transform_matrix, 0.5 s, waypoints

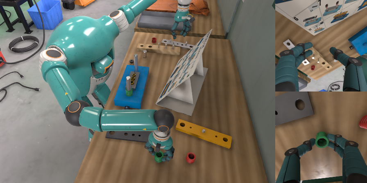R 650 -240 37, 0 0 -100, 96 27 0, 28, tips 0 -22 146, 12 23 147, -12 23 147. L 407 380 213, 0 0 -100, -36 -93 0, 45, tips 0 31 145, 12 -30 146, -12 -31 146. Base. Camera 801 -593 784, -41 57 -71, 82 57 -1
right matrix: -0.266 0.964 0.002 0.650 0.964 0.266 0.002 -0.240 0.001 0.003 -1.000 0.037; gripper: 0.028; thumb: 0.000 -0.022 0.146; index: 0.012 0.023 0.147; middle: -0.012 0.023 0.147
left matrix: 0.933 -0.360 0.001 0.407 -0.360 -0.933 0.001 0.380 0.001 -0.001 -1.000 0.213; gripper: 0.045; thumb: 0.000 0.031 0.145; index: 0.012 -0.030 0.146; middle: -0.012 -0.031 0.146
base: 0.000 0.000 0.000

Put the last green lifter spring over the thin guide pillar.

right matrix: -0.266 0.964 0.002 0.648 0.964 0.266 0.002 -0.239 0.001 0.003 -1.000 0.047; gripper: 0.012; thumb: 0.000 -0.008 0.141; index: 0.012 0.012 0.144; middle: -0.012 0.013 0.143
